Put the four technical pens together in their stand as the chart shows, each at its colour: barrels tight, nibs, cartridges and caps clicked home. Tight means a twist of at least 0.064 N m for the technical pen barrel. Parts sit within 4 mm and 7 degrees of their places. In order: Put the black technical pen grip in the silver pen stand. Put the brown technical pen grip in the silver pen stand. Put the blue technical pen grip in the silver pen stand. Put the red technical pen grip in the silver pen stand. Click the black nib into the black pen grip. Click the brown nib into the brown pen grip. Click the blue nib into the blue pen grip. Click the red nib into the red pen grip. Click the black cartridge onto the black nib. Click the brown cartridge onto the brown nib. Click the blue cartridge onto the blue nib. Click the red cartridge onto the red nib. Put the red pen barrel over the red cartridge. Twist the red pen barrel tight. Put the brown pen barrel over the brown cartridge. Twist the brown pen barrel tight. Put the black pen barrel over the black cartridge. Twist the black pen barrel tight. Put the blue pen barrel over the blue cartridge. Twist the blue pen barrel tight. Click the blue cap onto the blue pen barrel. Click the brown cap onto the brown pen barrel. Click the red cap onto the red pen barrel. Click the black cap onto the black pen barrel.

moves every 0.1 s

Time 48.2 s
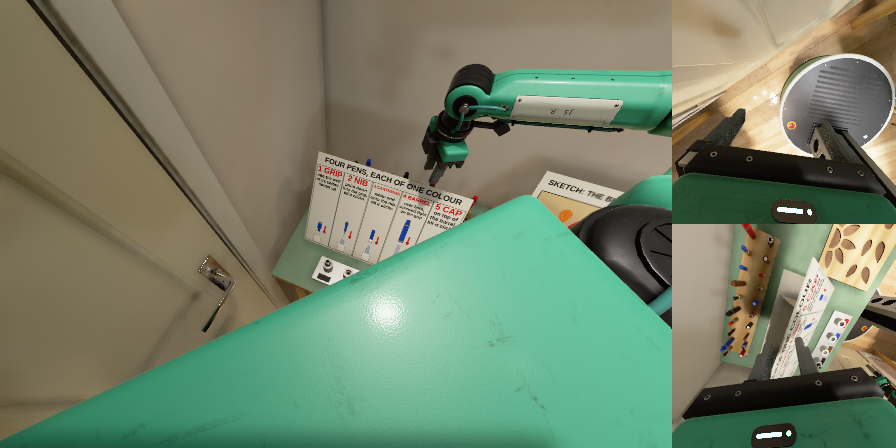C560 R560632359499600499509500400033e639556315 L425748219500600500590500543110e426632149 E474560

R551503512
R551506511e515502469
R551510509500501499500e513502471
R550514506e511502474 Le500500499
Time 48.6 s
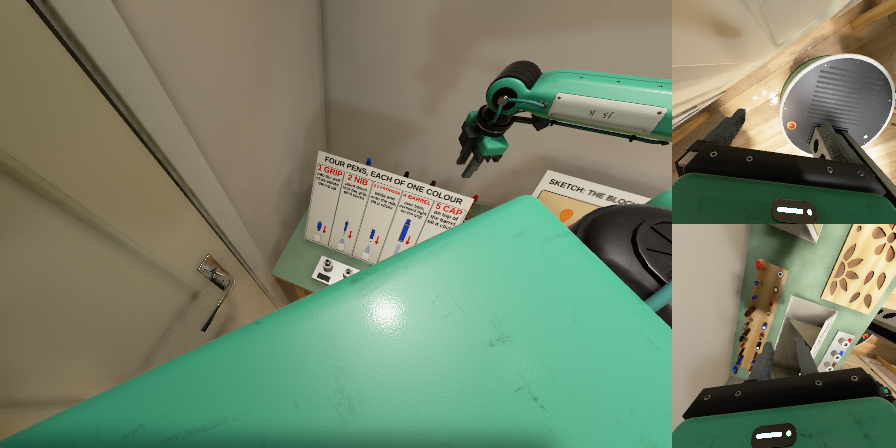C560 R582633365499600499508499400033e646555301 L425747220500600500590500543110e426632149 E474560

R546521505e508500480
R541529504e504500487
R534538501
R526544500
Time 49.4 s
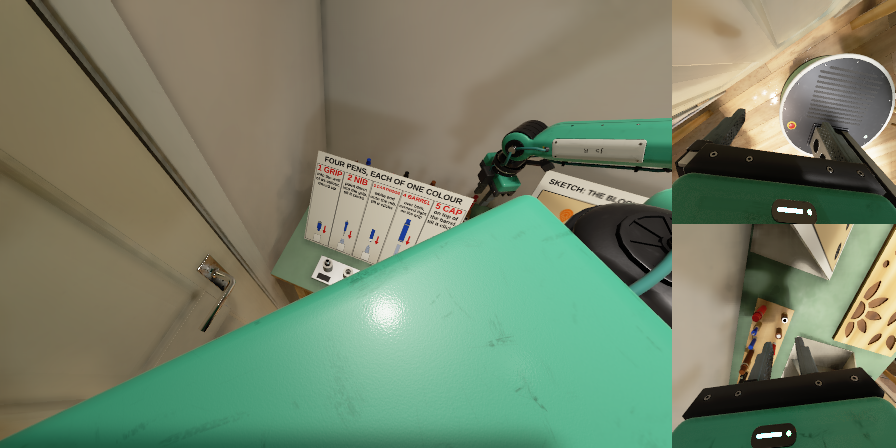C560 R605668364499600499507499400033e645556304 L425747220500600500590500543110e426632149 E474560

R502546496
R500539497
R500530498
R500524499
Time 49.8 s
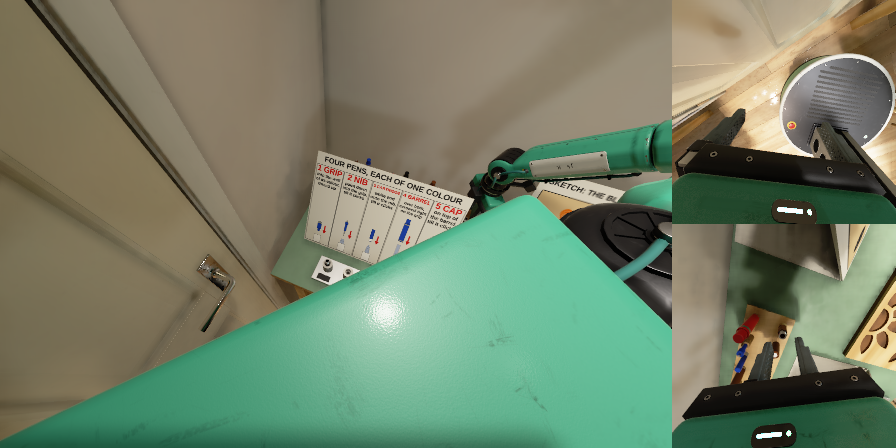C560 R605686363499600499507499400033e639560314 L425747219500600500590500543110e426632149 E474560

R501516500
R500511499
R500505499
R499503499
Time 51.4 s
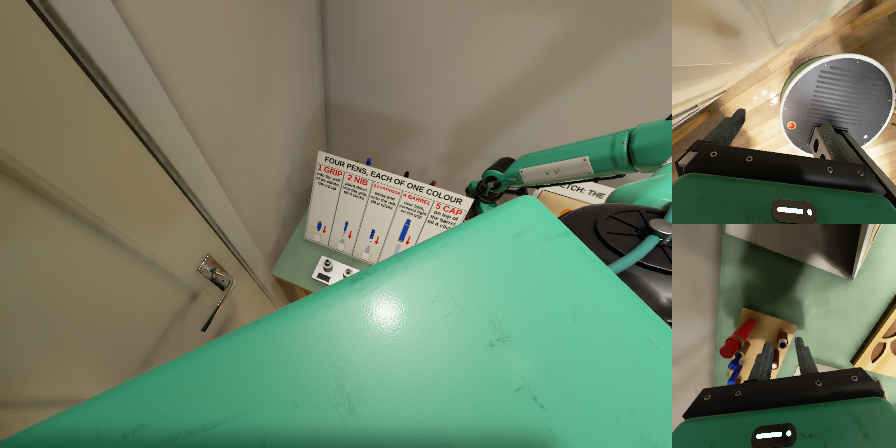C560 R605693363500600500507500400033e636563319 L425747219500600500590500543110e426632149 E474560

R500506499
R499506499
R499505499
R499503499
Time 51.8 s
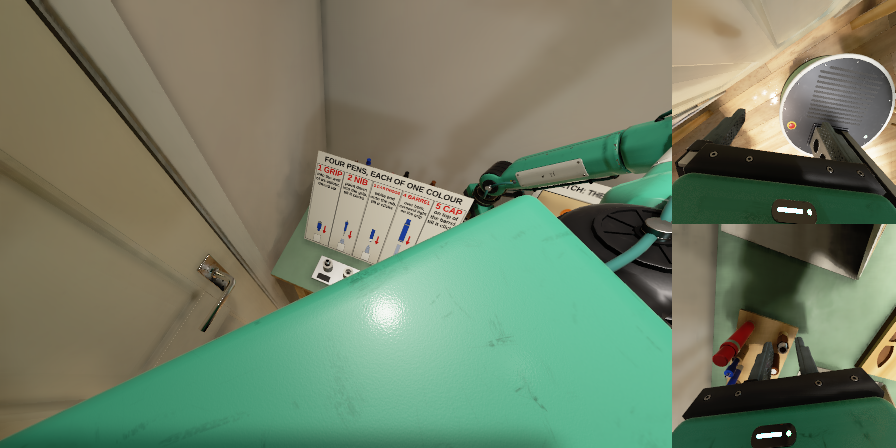C560 R605696363500600500507500400033e635564321 L425747219500600500590500543110e426632149 E474560

hold
R500500498
R500499498500500500468
hold
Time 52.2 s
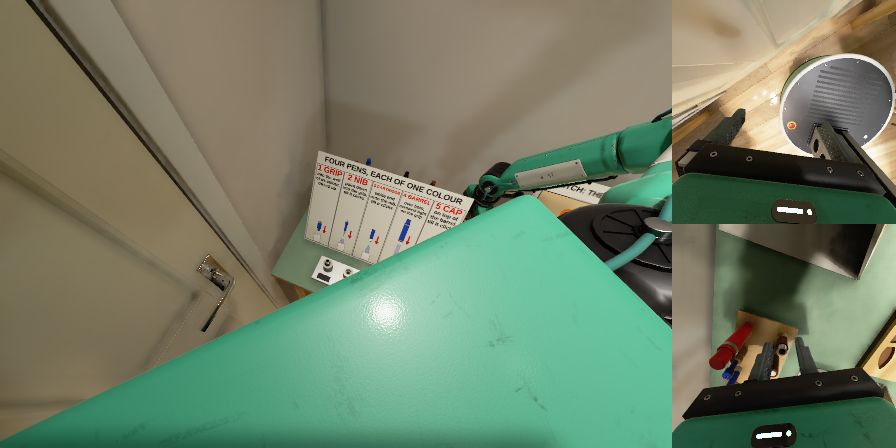C560 R605697363500600500507500400033e635564321 L425747219500600500590500543110e426632149 E474560

hold
hold
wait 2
R500495499
R500490500
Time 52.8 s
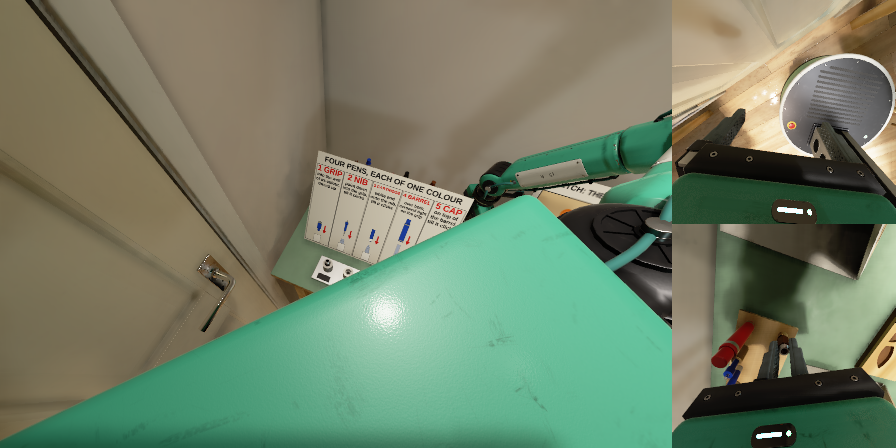C560 R605696363500600500507500400016e635564320 L425747219500600500590500543110e426632149 E474560

R499484500
R499478499
R499470499
R499462500
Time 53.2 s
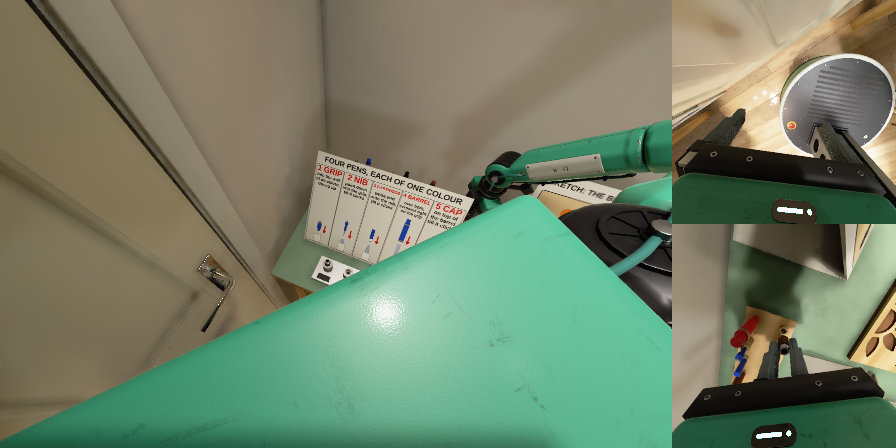C560 R605685363500600500506500400016e639560315 L425747219500600500590500543110e426632149 E474560

R498454502
R497448504
R496446504
R495446503
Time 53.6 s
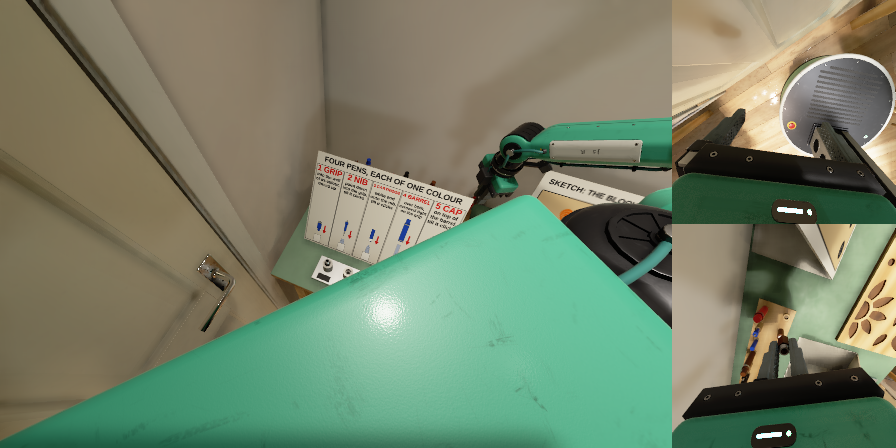C560 R604667365500600500506500400016e645555304 L425747220500600500590500543110e426632149 E474560

R494446503
R493446503
R489447501
R483449498
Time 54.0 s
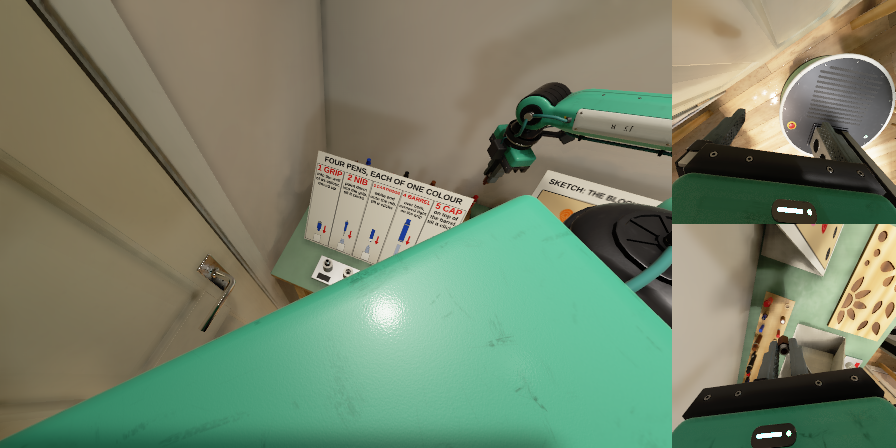C560 R601642367500600500507500400016e648552295 L425747220500600500590500543110e426632149 E474560

R474452493
R466457489e501503500
R460466486e498505506
R455475483499499500500
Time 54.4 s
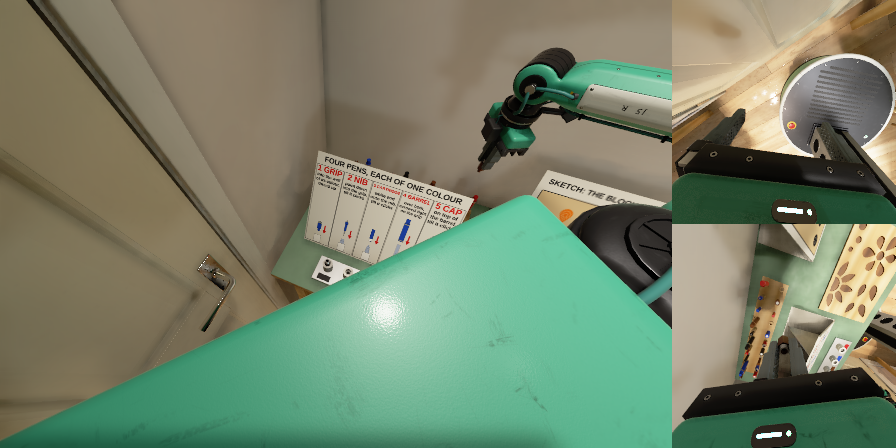C560 R586625362500600500507500400016e648553294 L425748220500600500590500543110e426632149 E474560

R451483481
R449489480500499501500
R449495479
R450500478500499500500
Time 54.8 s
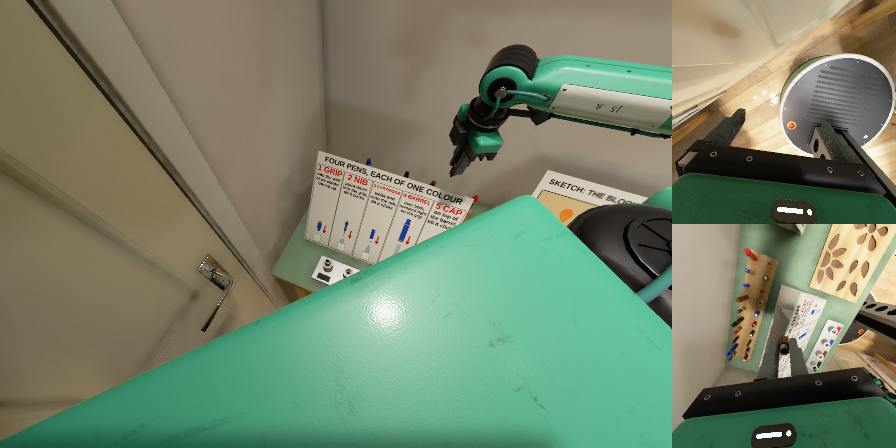C560 R568622355500600500508500400016e645554304 L425747220500600500590500543110e426632149 E474560

R451506478
R451511479e477504540
R452514479500499501500e474504541
R453516479e470506542
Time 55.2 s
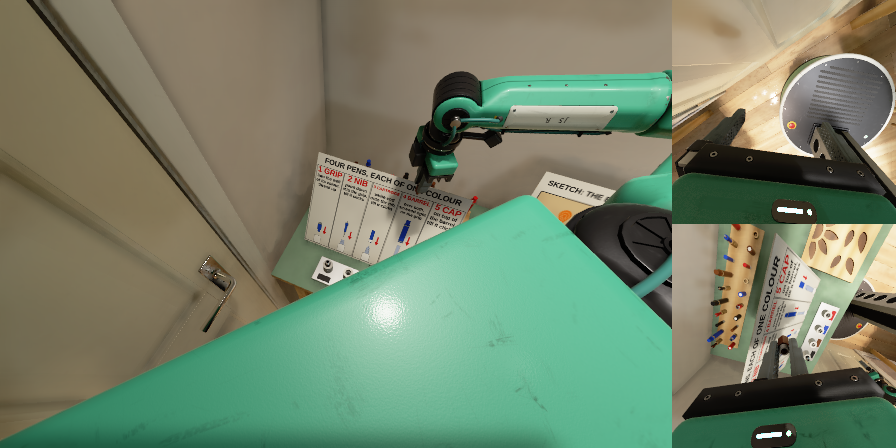C560 R548628347501600500509500400016e635557321 L425749219500600500590500543110e427633149 E474560

R455519478500499501500
R458522478500499500500
R459527476
R461531475
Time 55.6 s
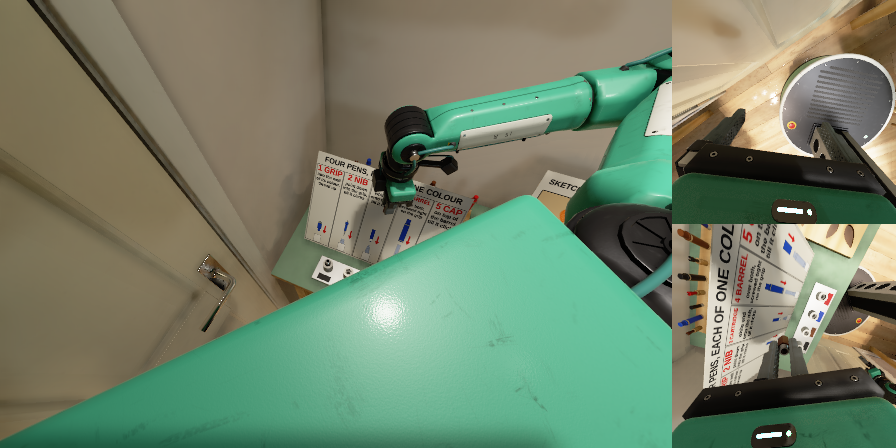C560 R528638337501600500510500401016e620562338 L425748219500600500590500543110e427632149 E474560

R465535475500499501500
R470538476
R475541476
R479544478e466529513
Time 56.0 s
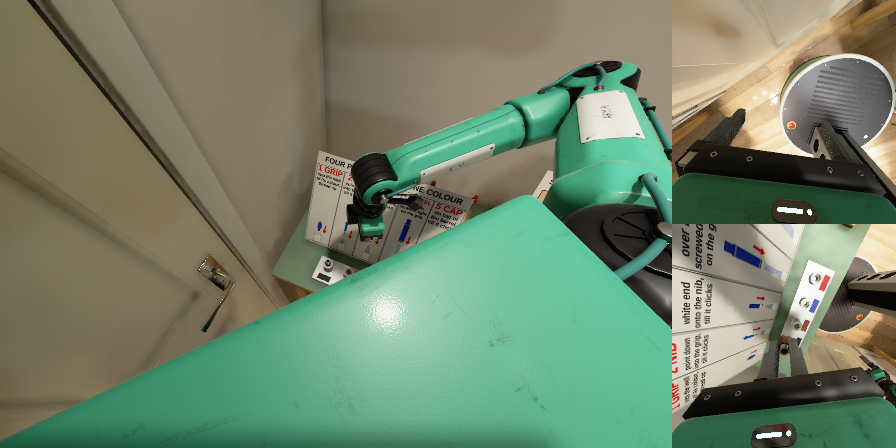C560 R516655327500600500511500401016e604573348 L425748219500600500590500543110e427632149 E474560

R482545480500499500500e469529508
R485546481e473531504
R489543484e479529500
R493538489e486524498
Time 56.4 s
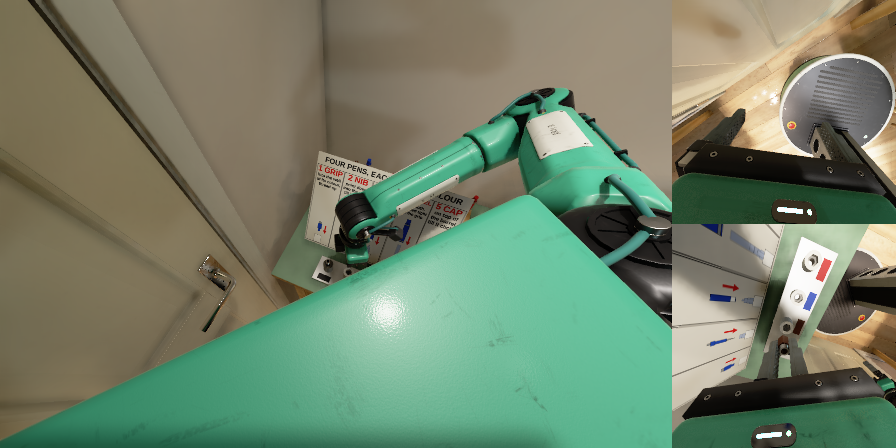C560 R510672321501600500512499401016e592586350 L426748219500600500590500543110e427632149 E474560

R496529494e491517497
R498523497e494512498
R499516498
R500511499
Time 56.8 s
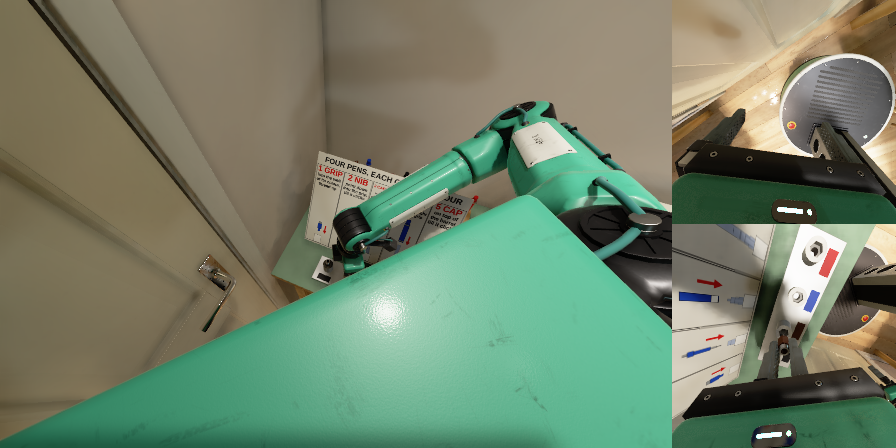C560 R509683319500600500512500401016e589592349 L425748219500600500590500543110e427632149 E474560

R501507499
R501504499
hold
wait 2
R500500499
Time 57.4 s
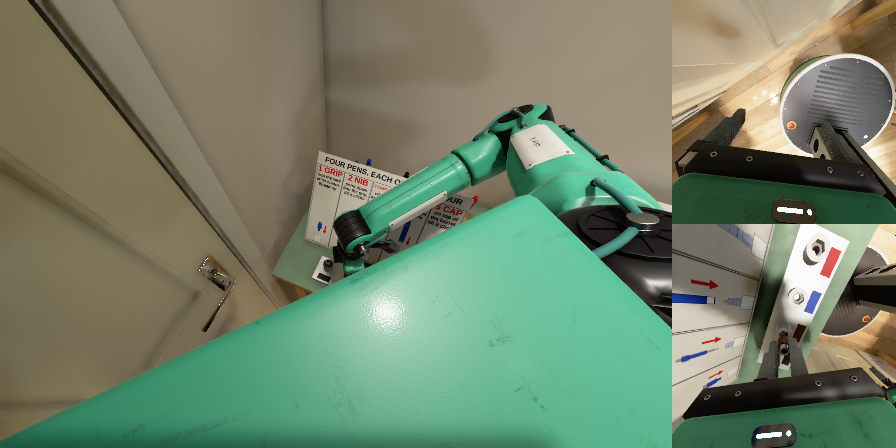C560 R509685319500600500512500401016e588593349 L425748219500600500590500543110e427632149 E474560

R499501499
R499503499
R499504499
R500505499
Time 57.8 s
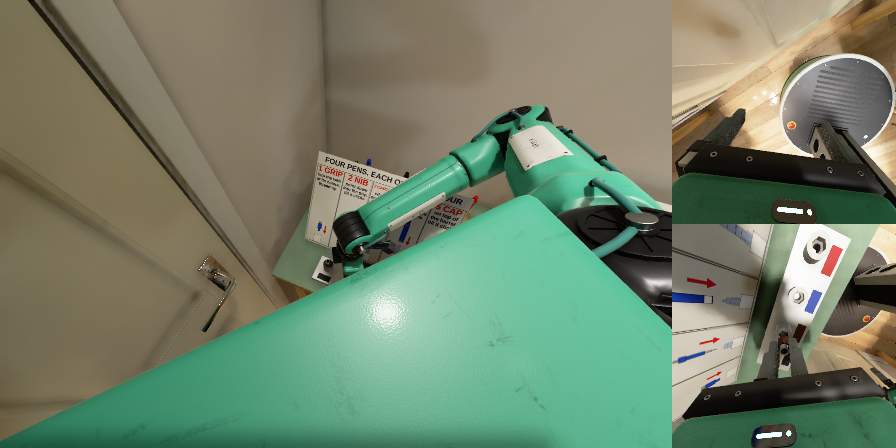C560 R508686319500600500512500401016e588594349 L425748219500600500590500543110e427632149 E474560

R500505499
R500505499
R500504499
R501503499
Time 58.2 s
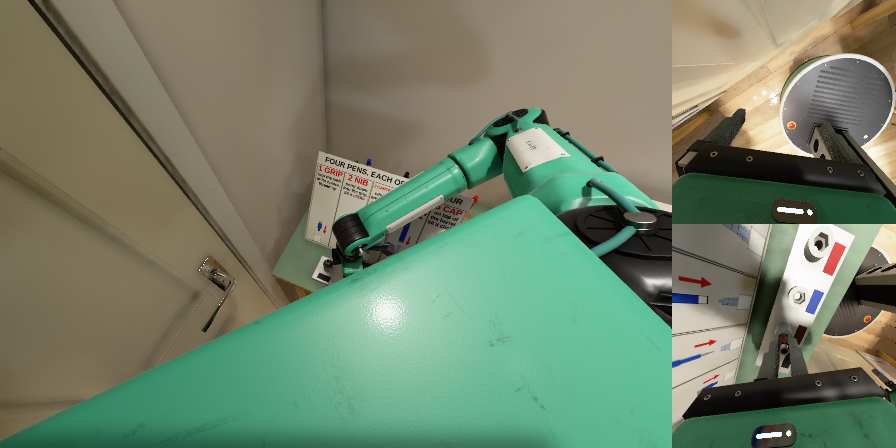C560 R508689319500600500512500401016e587595349 L425748219500600500590500543110e427632149 E474560

R501502499
R501502499
R500502499
R500502500
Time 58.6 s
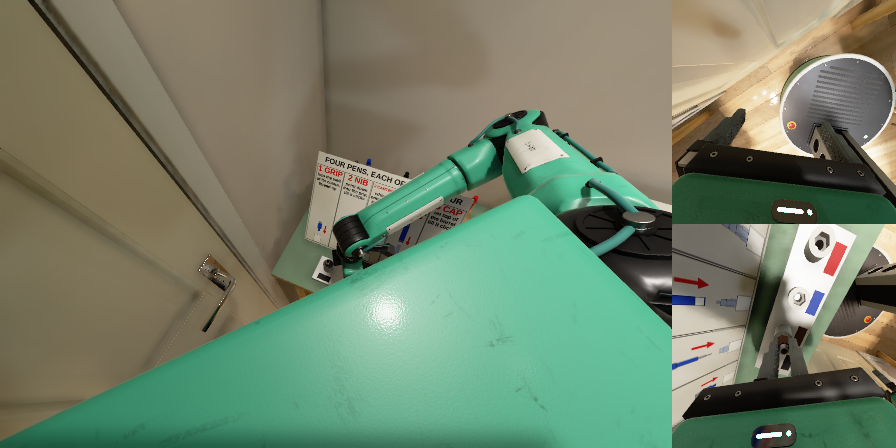C560 R508690319500600500512500401016e587596348 L425748219500600500590500543110e427632149 E474560

R500502500
R500499499
R500498499
hold
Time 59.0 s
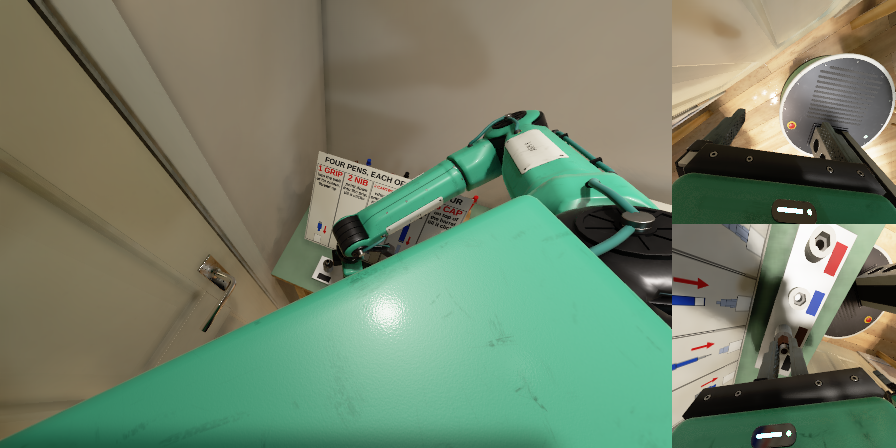C560 R508690319500600500512500401016e587596348 L425748219500600500590500543110e427632149 E474560

hold
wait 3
R501499500
R501500500
hold
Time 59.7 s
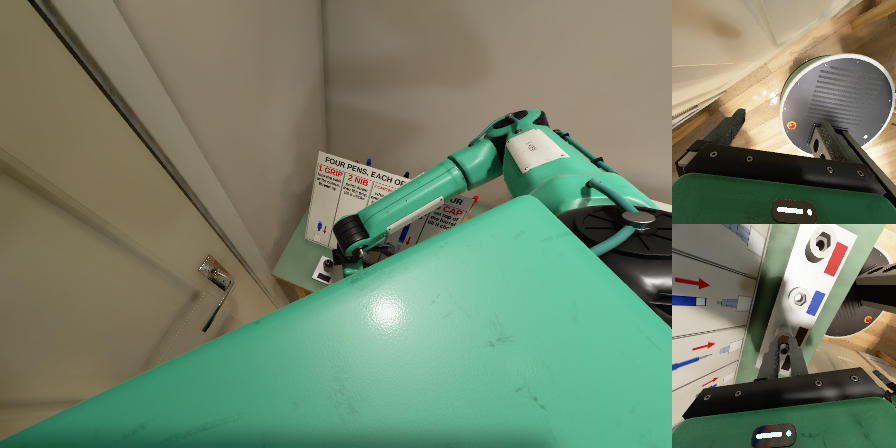C560 R509690319500600500512500401016e588596348 L425748219500600500590500543110e427632149 E474560

R500501500
R500501500
R500502500
R500499499
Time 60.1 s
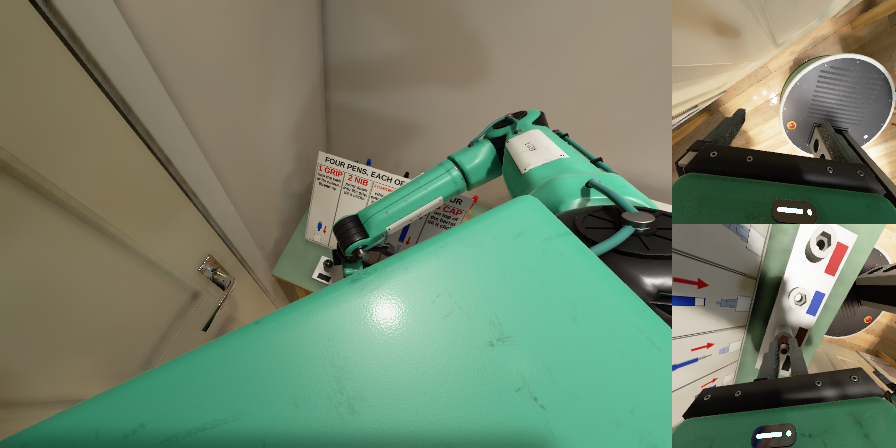C560 R509691320500600500512499401016e587596348 L425748220500600500590500543110e427632149 E474560

hold
hold
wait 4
R501500500
hold
